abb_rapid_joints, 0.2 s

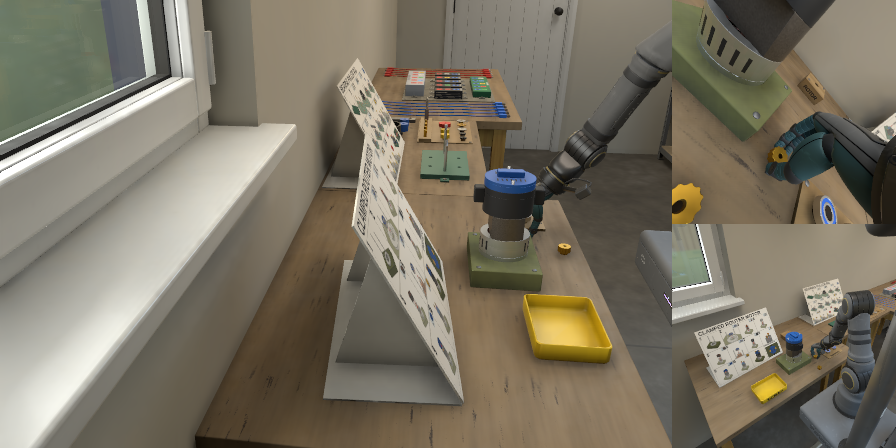R joints 14 14 -18 138 102 23 -128, 397 -128 15, 0 0 -100, 100 2 0, 19, tips 13 23 105, 18 54 106, 3 54 105. Torso joints 574. Base. Camera 572 1120 575, 16 -90 -40, -99 -17 -1
MoveAbsJ [14.3,14.4,-17.8,138.0,102.2,23.2,-127.7], vmax, fine, tool0;
g_MoveTo 19.0;
Set_thumb [12.9,22.5,104.9];
Set_index [17.8,54.5,105.9];
Set_middle [3.3,53.7,105.0];
Set_torso [573.7];
Set_base [0.0,0.0,0.0];

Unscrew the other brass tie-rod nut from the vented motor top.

MoveAbsJ [14.1,11.4,-17.8,138.3,96.1,22.1,-121.5], vmax, fine, tool0;
g_MoveTo 21.2;
Set_thumb [12.6,22.1,104.9];
Set_index [17.8,56.5,105.9];
Set_middle [3.3,55.7,105.0];
Set_base [0.1,-0.1,0.0];
